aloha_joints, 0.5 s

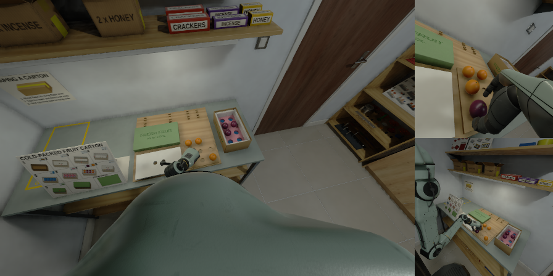R joints -19 -14 117 -37 -77 57, 476 13 64, 11 -9 -99, 79 -60 14, 38, tips 19 17 149, 19 95 150, 8 53 89, -13 48 80. Torso joints 703. Base. Head -12 57. Camera 98 -14 890, 53 -11 -84, -20 -98 0
[-0.336, -0.249, 2.046, -0.654, -1.345, 0.989, 0.33, 0.019, 0.017, 0.149, 0.019, 0.095, 0.150, 0.008, 0.053, 0.089, -0.013, 0.048, 0.080, 0.703, 0.000, 0.000, 0.000, -0.203, 1.000]

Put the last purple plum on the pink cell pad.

[-0.336, -0.253, 2.019, -0.658, -1.319, 1.008, 0.33, 0.019, 0.017, 0.149, 0.019, 0.095, 0.150, 0.008, 0.053, 0.089, -0.013, 0.049, 0.079, 0.703, 0.000, 0.000, 0.000, -0.205, 0.999]
